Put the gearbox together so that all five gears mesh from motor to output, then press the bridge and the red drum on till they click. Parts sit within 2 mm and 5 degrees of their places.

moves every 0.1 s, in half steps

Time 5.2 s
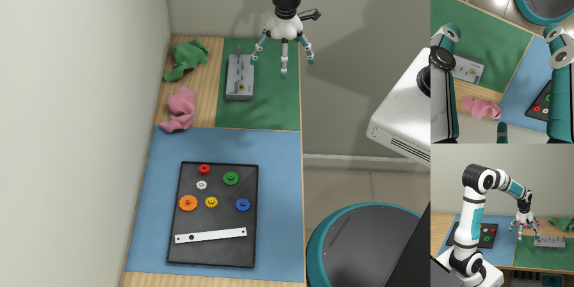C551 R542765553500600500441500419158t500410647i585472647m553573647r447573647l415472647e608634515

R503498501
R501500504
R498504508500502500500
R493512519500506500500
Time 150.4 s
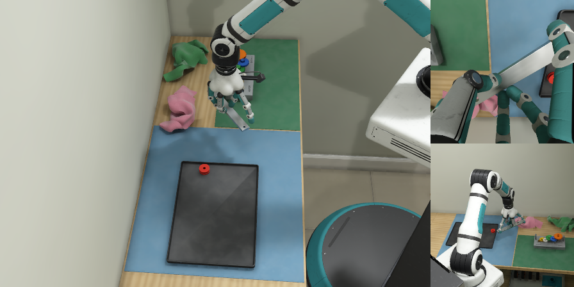C551 R501791527500600500415500448014t500485647i589471645m507513647r493513647l411471645e574658510

R507496569500524500500
R507496569501524502500
R510496570503524501500
R512494569502522499500
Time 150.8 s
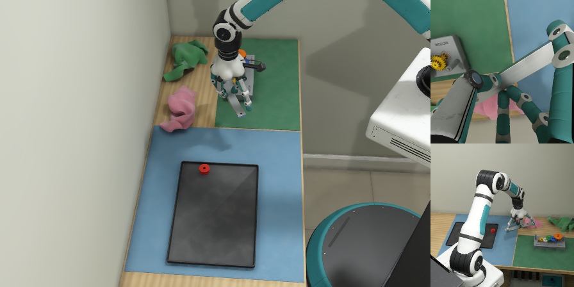C551 R502791541500600500407500462014t500485647i589471645m507513647r493513647l411471645e575659517

R512494569500522500500
R513496571500524500500
R513496571500524500500
R510496570501522502500
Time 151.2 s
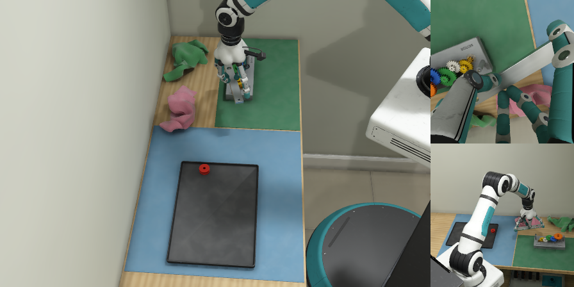C551 R505790558500600500402500481014t500485647i589471645m507513647r493513647l411471645e576661525

R512498569501524502500
R512496569500524500500
R510496570500522500500
R510498570500522500500
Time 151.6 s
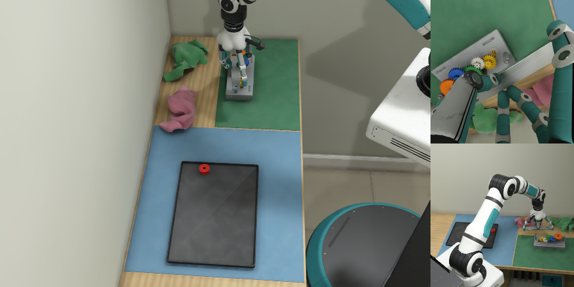C551 R507790573500600500400500498014t500485647i589471645m507513647r493513647l411471645e577665532

R510500570500520500500
R510504570503512501500
R510508566
R508516548
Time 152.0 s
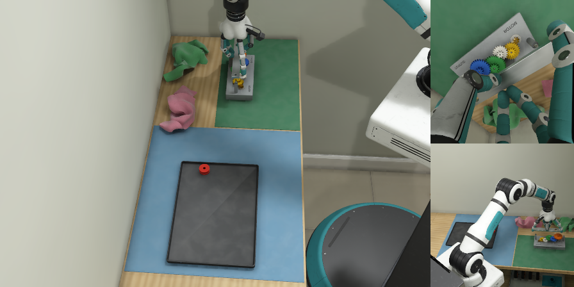C551 R508792587500600500400500506014t500485647i589471645m507513647r493513647l411471645e577670539

R507522529500500500500
R505520511
R502512503
hold
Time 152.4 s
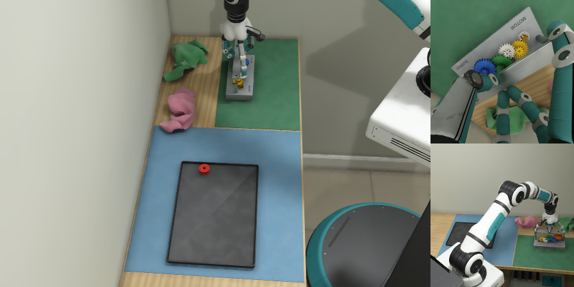C551 R509796590501600500400501506014t500485647i589471645m507513647r493513647l411471645e577674542

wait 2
R503498501
hold
R501500502
R502502503
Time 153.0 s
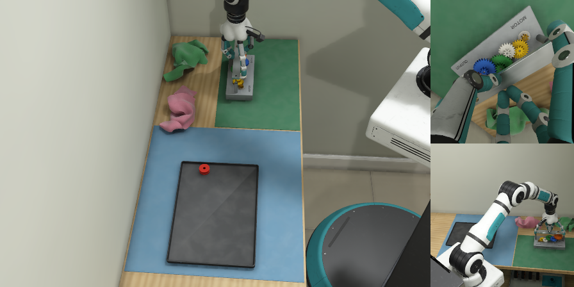C551 R508797590501600500400501506014t500485647i589471645m507513647r493513647l411471645e576674542

R504506502498500501500
R504508502
R503508501
R503508501501500502500
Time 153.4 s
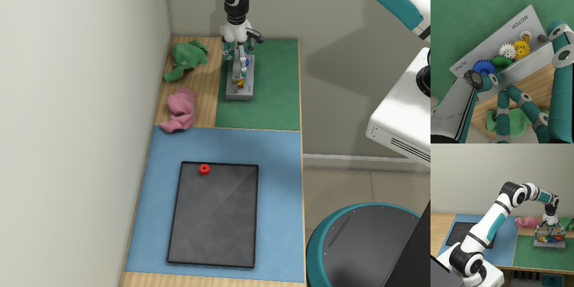C551 R508799590500600500400500506014t500485647i589471645m507513647r493513647l411471645e576676542

R503508501
R503506501
R503502501
R502500499
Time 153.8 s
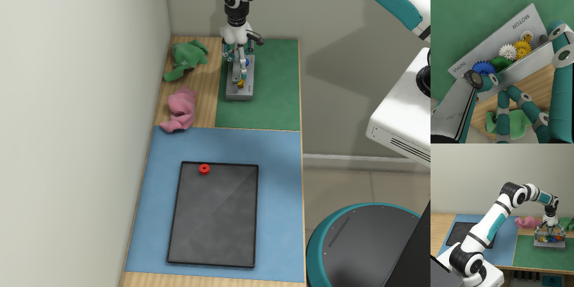C551 R508800590500600500400500506014t500485647i589471645m507513647r493513647l411471645e576677543

hold
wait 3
R504498499
hold
hold
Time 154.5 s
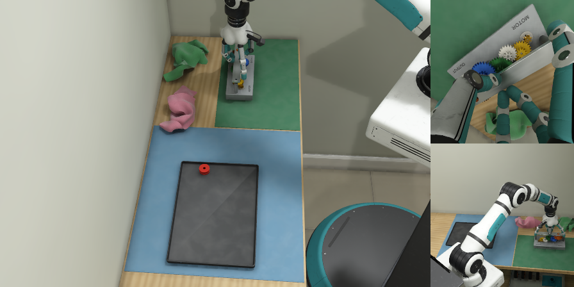C551 R509801590500600500400500506014t500485647i589471645m507513647r493513647l411471645e576677542

R503498501
R503500501
hold
R503500501
hold
